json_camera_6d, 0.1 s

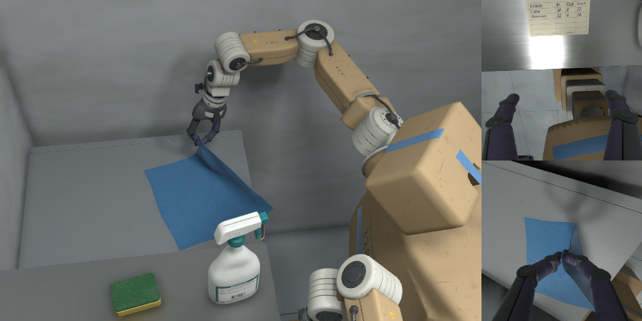R -113 -53 1632, -30 68 67, 86 -11 50, 0, tips 0 -3 147, 0 11 147. L 128 353 1097, -3 62 78, -14 -78 61, 126, tips 0 75 146, 0 -74 147. Camera 2074, 3 -62 -78
{"right": {"position": [-0.113, -0.053, 1.632], "rotation": [-0.414, -0.722, 0.555, 0.861, -0.113, 0.497], "gripper": 0.000, "thumb": [0.000, -0.003, 0.147], "index": [0.000, 0.011, 0.147]}, "left": {"position": [0.128, 0.353, 1.097], "rotation": [-0.990, 0.091, -0.111, -0.140, -0.779, 0.612], "gripper": 0.126, "thumb": [0.000, 0.075, 0.146], "index": [0.000, -0.074, 0.147]}}

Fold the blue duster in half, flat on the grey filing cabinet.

{"right": {"position": [-0.146, -0.043, 1.637], "rotation": [-0.456, -0.707, 0.540, 0.858, -0.188, 0.479], "gripper": 0.000, "thumb": [0.000, 0.033, 0.120], "index": [0.000, -0.038, 0.108]}, "left": {"position": [0.128, 0.353, 1.097], "rotation": [-0.990, 0.091, -0.110, -0.139, -0.779, 0.611], "gripper": 0.126, "thumb": [0.000, 0.075, 0.146], "index": [0.000, -0.074, 0.147]}}
